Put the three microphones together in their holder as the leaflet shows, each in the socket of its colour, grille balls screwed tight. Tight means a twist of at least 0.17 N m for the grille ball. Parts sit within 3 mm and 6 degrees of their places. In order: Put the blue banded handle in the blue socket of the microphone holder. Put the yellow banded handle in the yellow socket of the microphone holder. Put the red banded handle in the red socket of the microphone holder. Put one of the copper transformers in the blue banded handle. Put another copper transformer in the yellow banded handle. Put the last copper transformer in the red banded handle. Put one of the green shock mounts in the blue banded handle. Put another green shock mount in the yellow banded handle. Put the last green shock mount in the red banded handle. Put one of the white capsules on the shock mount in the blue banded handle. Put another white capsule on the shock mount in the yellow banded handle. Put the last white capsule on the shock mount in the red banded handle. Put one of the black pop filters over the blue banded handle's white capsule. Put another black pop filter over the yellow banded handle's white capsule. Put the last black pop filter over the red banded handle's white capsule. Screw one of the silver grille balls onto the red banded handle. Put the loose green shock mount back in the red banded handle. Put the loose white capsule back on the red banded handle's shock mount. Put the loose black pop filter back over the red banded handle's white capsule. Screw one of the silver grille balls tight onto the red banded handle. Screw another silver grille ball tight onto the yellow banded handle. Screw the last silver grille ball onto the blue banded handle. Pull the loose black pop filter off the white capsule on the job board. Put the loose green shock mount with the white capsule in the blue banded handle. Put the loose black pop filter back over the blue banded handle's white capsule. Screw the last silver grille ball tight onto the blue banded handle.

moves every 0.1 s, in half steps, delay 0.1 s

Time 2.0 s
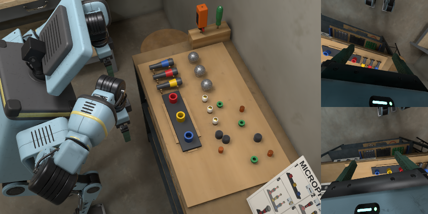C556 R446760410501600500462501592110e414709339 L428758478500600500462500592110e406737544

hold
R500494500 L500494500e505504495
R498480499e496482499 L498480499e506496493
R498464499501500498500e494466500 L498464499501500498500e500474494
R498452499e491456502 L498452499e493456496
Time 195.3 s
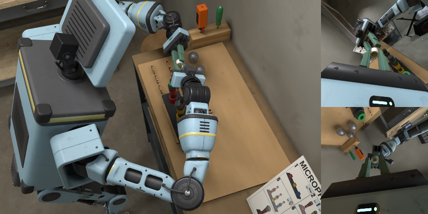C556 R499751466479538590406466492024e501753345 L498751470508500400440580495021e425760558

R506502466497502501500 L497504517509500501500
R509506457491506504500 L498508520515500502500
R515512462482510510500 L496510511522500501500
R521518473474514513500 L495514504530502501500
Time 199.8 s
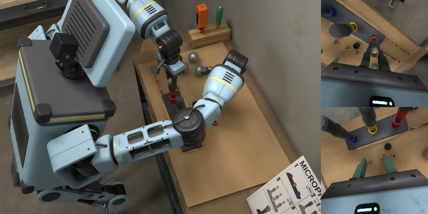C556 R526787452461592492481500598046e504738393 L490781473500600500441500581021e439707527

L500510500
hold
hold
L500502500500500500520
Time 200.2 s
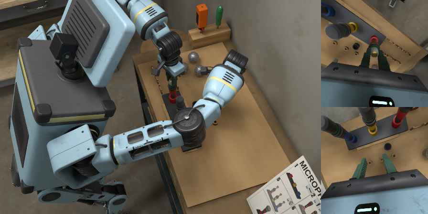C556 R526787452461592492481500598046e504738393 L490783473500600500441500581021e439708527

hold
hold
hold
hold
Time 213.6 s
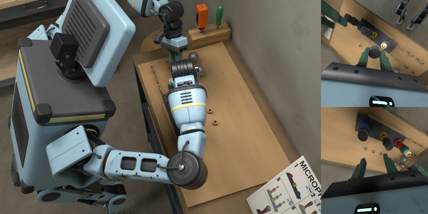C556 R508764437513598517422499563050e501728353 L495764474504591460442535574030e431710540

L498512503533500503500
L495514504530498504500
L497514505529498503500
L498518503526500503500
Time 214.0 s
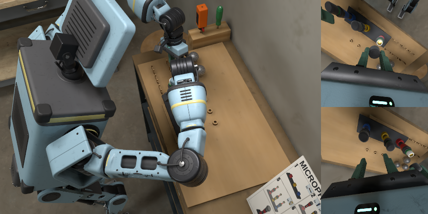C556 R508764437513598515423501564050e501727354 L494767474502598482441515579030e434704531

L498520503524500502500
L498518503520500502500
L499514502511500502500
L499508502506500501500
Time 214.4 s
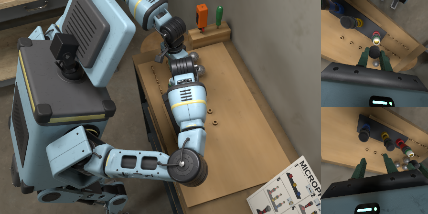C556 R508764437513598515423501564050e501727354 L494771475500600498441501581030e436703525

hold
L500500500
hold
hold
L492506493e496492495
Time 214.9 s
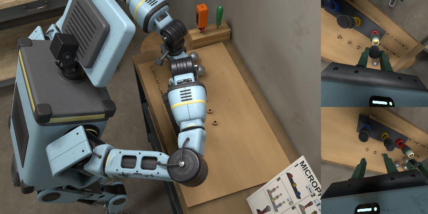C556 R508764437513598515423501564050e501727354 L494772475500600500441500581030e436703525

L482510487
L480514486
L485516489
L493516496
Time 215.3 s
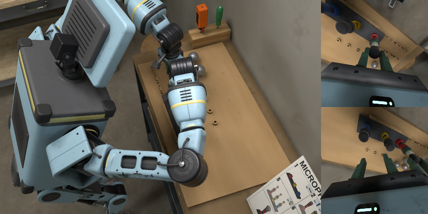C556 R508764437513598515423501564050e501727354 L490775473500600500441500581030e436702524

L498512499
L500512500
L500514500
L498516499
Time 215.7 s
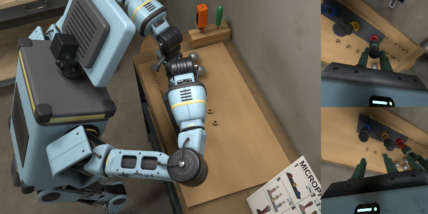C556 R508764437513598515423501564050e501727354 L490778473500600500441500581030e437703524

L500518500
L500518500
L500514500
L500508500
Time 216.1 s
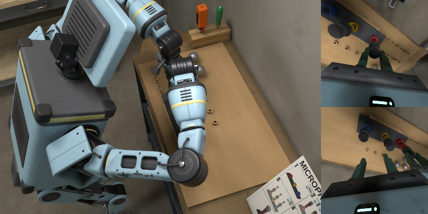C556 R508764437513598515423501564050e501727354 L490781473500600500441500581030e438704525

hold
hold
L500502500500500500519
hold
hold
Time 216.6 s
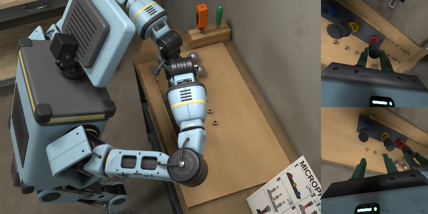C556 R508764437513598515423501564050e501727354 L490782473500600500441500581047e438704525

L500500500
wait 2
L500478500
L502456504
L505446524
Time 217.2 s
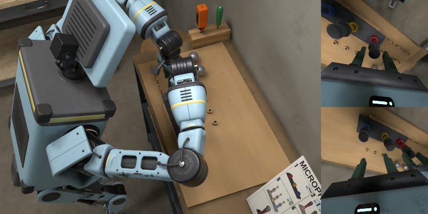C556 R508764437513598515423500564050e501727354 L490779473500600500441500581049e436703525

L507452548500498500500
L512470574500496500500e479512548
L515490592500496500500
L518500601500496500500
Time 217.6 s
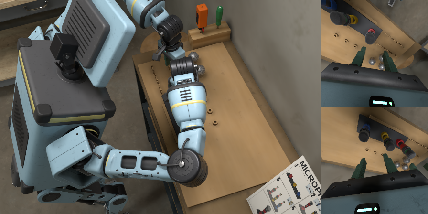C556 R508764437513598516423501564050e501727354 L492770485500600500439500580049e432705534

L518498601500494500500
L518498601
L517498598502496501500e483514529
L513500582502496501500e486508520
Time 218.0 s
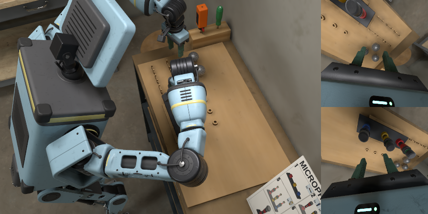C556 R508764437513598515423501564050e501727354 L496770507500600499437500578049e427709543

L510498559
L505500531
L501500510
hold
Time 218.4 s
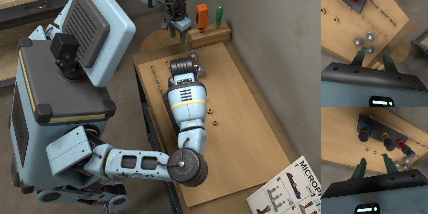C556 R508764437513598515423501564050e501727354 L498770518500600500436500577049e426710545

hold
hold
hold
L501500498500498500500 B498500495
B493500482
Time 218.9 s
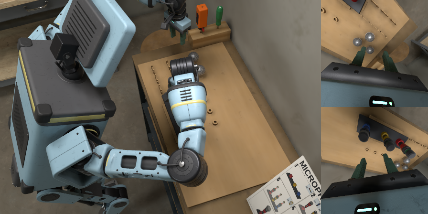C556 R508764437513598515423501564050e500727353 L498770517500600500436500577049e427710545

B486500465
B481500450
B477501441
B476501439
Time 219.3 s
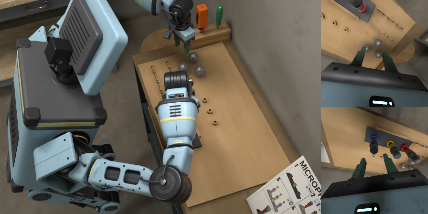C556 R501764416515598513433500574050e482727335 L503770497499600500447500585049e435710535

B479501445
B484500456
L503502503 B490500472
hold
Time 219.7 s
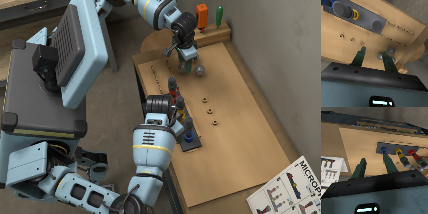C556 R491764398517598511443500582050e461727320 L503769478500600500459500591049e442710524

hold
R496512524506498493500 L511516515500500500521 B500500500
R489522545512496486500 L518530525
R480532563518496480500 L528546538500502500500
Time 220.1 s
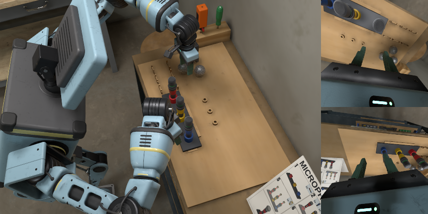C556 R490766403522596515443500582050e462729321 L506773481500600500459499591065e443712525

R476538580523494475500 L537558550
R476544589524492471500e520520528 L541566558
R476544589524492471500e524520535 L541564558
R474540588526492471500 L540564555500502498500
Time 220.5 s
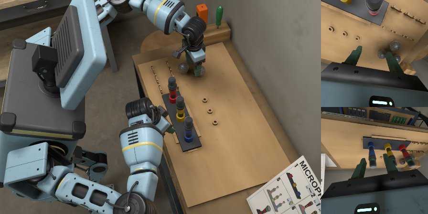C556 R485775421540586532439499579050e466733327 L515786492499600500460500591070e447721527

R472540588525492473500 L540564553
R474538588525494473500 L536556546500502498500e517532492
R474540588526494471500 L528550538e515528491
R474540586524492471500 L516532520
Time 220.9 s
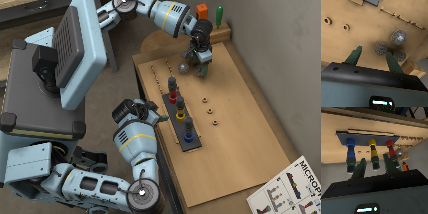C556 R480784440555568548435498576050e473743341 L522799502500600500461500592070e450730526

R477542583523492473500 L506518508500500500500
R491544578523494475500e508570566 L502506500
R508546568517496480500e501562552 L500504500
R527544548510496486500e497548530
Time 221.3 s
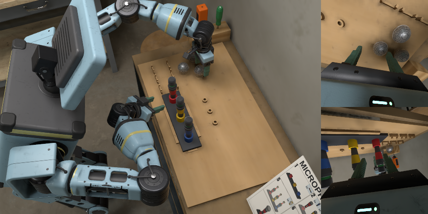C556 R478794457563550560431499572050e475758355 L523801503500600500461500592070e451732526

R538540528506498491500e498530510
R532528512e498516501
R519514505e498508500
R510504500
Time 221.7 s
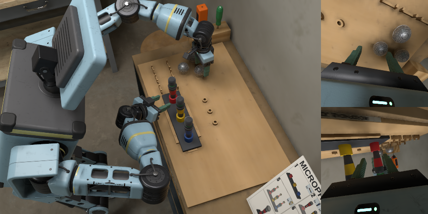C556 R484800462564545562430500572050e474762357 L523801503500600500461500592070e451731526

R504504499
hold
hold
hold
L494494517
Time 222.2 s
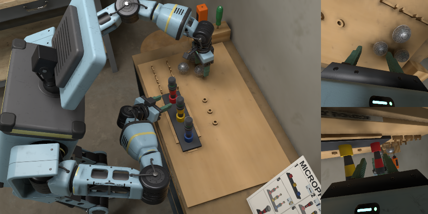C556 R484800462564545562430500572050e474762356 L523801503500600500461500592070e451732526

L490488531
L491494527
L495504513
hold
